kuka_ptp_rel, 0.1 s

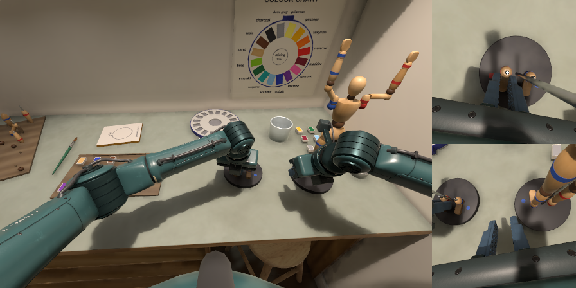R joints 56 62 -66 124 49 -73 52, 468 -231 89, 51 8 -85, 16 -99 0, 23. L joints 62 2 -73 75 42 -84 55, 527 -68 27, 34 -8 -94, -22 -98 0, 15. Torso joints 367. Base. Head 0 41. Camera 112 0 503, 75 0 -66, 0 -100 0

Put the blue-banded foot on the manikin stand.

R: PTP_REL {A1 0.00, A2 0.03, A3 0.01, A4 0.10, A5 -0.03, A6 -0.03, A7 0.05}
L: PTP_REL {A1 0.14, A2 0.06, A3 0.12, A4 0.30, A5 0.08, A6 -0.30, A7 0.07}
L: GRIP(0.0)
